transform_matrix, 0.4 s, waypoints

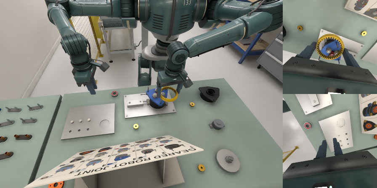R 450 -347 192, 1 0 -100, 100 7 1, 22. L 425 -12 152, 0 1 -100, 28 -96 -1, 87. Base. Camera 825 -118 605, -65 -3 -76, -4 100 -1
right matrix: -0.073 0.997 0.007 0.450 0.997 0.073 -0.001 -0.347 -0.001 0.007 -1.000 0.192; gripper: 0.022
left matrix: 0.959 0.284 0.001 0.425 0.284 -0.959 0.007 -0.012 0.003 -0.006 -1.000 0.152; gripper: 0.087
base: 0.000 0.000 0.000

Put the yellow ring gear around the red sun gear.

right matrix: -0.073 0.997 0.007 0.450 0.997 0.073 0.000 -0.347 -0.001 0.007 -1.000 0.192
left matrix: 0.955 0.296 0.002 0.377 0.296 -0.955 0.009 -0.051 0.005 -0.008 -1.000 0.133; gripper: 0.077
